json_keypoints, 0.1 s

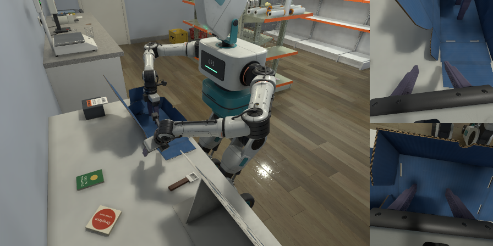R 409 -170 795, 0 0 -100, 0 100 0, 85. L 523 120 830, 5 -59 -80, -99 -16 5, 76. Base. Camera 748 871 1522, -38 -72 -58, -88 47 -1
{"right": {"points": [408.4, -169.6, 914.9, 409.1, -222.0, 794.8, 408.6, -117.1, 794.9]}, "left": {"points": [516.8, 191.4, 926.8, 475.8, 112.7, 832.7, 570.5, 127.8, 827.9]}, "base": [0.0, 0.0, 0.000]}

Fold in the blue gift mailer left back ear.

{"right": {"points": [408.8, -173.1, 904.9, 408.9, -226.1, 785.0, 408.8, -120.9, 784.7]}, "left": {"points": [549.5, 190.0, 922.6, 508.2, 108.7, 831.0, 602.2, 126.2, 823.4]}}
